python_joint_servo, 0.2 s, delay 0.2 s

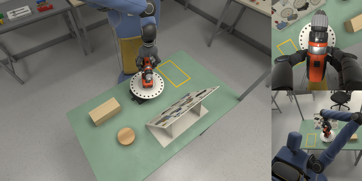R joints 131 26 -118 118 -65 28 -82, 647 -69 1124, 1 1 -100, -16 -99 -1, 45, tips 0 -34 176, 15 33 178, -15 34 178. Torso joints 680. Base. Camera 1276 -276 1853, -54 11 -83, 24 97 -3
arm.servo_j([2.289, 0.454, -2.065, 2.065, -1.129, 0.481, -1.424])
arm.gripper.move(0.045)
arm.move_thumb(0.000, -0.034, 0.176)
arm.move_index(0.015, 0.033, 0.178)
arm.move_middle(-0.015, 0.034, 0.178)
torso.move(0.680)
base.move(0.000, 0.000, 0.000)

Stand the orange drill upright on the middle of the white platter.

arm.servo_j([2.284, 0.455, -2.067, 2.063, -1.127, 0.475, -1.425])
arm.gripper.move(0.031)
arm.move_thumb(0.000, -0.009, 0.167)
arm.move_index(0.015, 0.013, 0.172)
arm.move_middle(-0.015, 0.013, 0.172)
